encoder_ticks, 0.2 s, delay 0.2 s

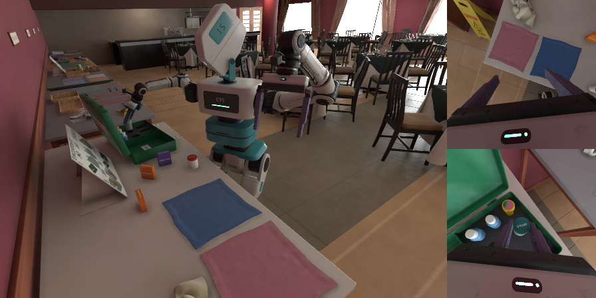R joints 88 136 -88 116 65 -69 55, 170 -720 917, 20 -51 -84, -93 -36 -1, 43. L joints 129 57 -87 78 -83 112 -157, 486 400 1188, 31 0 -95, 0 -100 0, 128. Torso joints 302. Base. Camera 1168 597 1500, -76 -44 -48, -48 87 -3
3048,3592,1047,3373,2792,1262,2672,43,3513,2697,1058,2941,1108,3327,264,128,302,0,0,2048

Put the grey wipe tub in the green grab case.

3048,3592,1038,3377,2781,1267,2680,38,3513,2697,1058,2941,1108,3328,264,128,302,0,0,2048
